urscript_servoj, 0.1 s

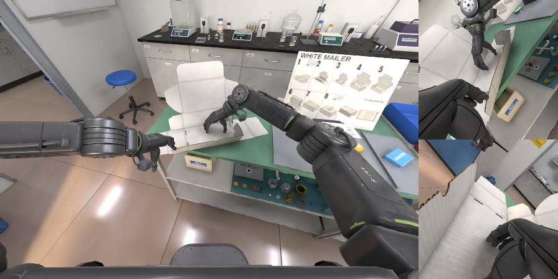R joints 75 21 -75 64 103 -68 -54, 591 -31 819, 0 0 -100, 2 100 0, 66, tips 13 0 104, 17 79 106, 4 79 105, -11 79 102, -23 77 91. L joints 119 63 -119 144 63 -56 62, 391 144 896, 0 0 -100, -88 47 0, 81, tips 13 11 103, 17 -86 105, 3 -89 105, -11 -90 102, -24 -87 86. Torso joints 604. Base. Head 0 48. Camera 132 1 1273, 67 0 -75, 0 -100 0
servoj([1.3112, 0.3722, -1.3128, 1.1107, 1.7909, -1.1885, -0.9409]) # right
rq_move(45) # right
set_thumb([0.013, 0.000, 0.104]) # right
set_index([0.017, 0.079, 0.106]) # right
set_middle([0.004, 0.079, 0.105]) # right
set_ring([-0.011, 0.079, 0.102]) # right
set_little([-0.023, 0.077, 0.091]) # right
servoj([2.0834, 1.1031, -2.0799, 2.5169, 1.0947, -0.9858, 1.0822]) # left
rq_move(0) # left
set_thumb([0.013, 0.011, 0.103]) # left
set_index([0.017, -0.086, 0.105]) # left
set_middle([0.003, -0.089, 0.105]) # left
set_ring([-0.011, -0.090, 0.102]) # left
set_little([-0.024, -0.087, 0.086]) # left
set_torso([0.604])
set_base([0.000, 0.000, 0.0000])
set_head([-0.0014, 0.8392])

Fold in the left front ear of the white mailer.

servoj([1.3087, 0.3699, -1.3133, 1.1073, 1.7901, -1.1864, -0.9435]) # right
set_thumb([0.013, -0.001, 0.105]) # right
set_index([0.017, 0.078, 0.106]) # right
set_little([-0.024, 0.080, 0.089]) # right
set_thumb([0.012, 0.010, 0.103]) # left
set_index([0.017, -0.088, 0.104]) # left
set_ring([-0.010, -0.089, 0.102]) # left
set_base([0.000, 0.000, 0.0001])
set_head([-0.0031, 0.8387])
